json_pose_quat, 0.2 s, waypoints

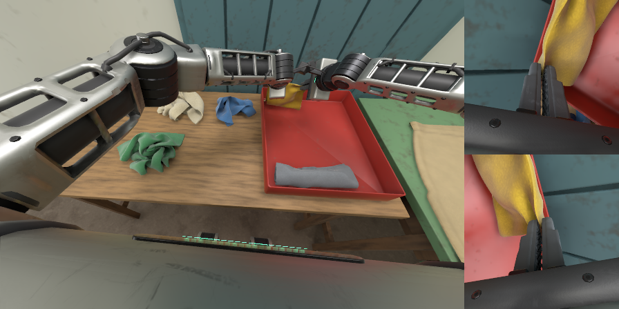R 644 -212 921, 73 14 -67, 68 -3 73, 4. L 642 -110 921, 73 -16 -67, -68 -10 -72, 4. Base. Head 5 58. Camera 109 6 1269, 53 5 -85, 9 -100 0
{"right": {"position": [0.644, -0.212, 0.921], "rotation": [0.233, 0.635, 0.658, 0.331], "gripper": 0.004}, "left": {"position": [0.642, -0.110, 0.921], "rotation": [0.215, -0.655, 0.635, -0.348], "gripper": 0.004}, "base": [0.000, 0.000, 0.000], "head": [0.088, 1.011]}

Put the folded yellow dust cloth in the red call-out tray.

{"right": {"position": [0.618, -0.213, 0.897], "rotation": [0.202, 0.647, 0.670, 0.304], "gripper": 0.000}, "left": {"position": [0.616, -0.111, 0.897], "rotation": [0.199, -0.668, 0.645, -0.311], "gripper": 0.000}}
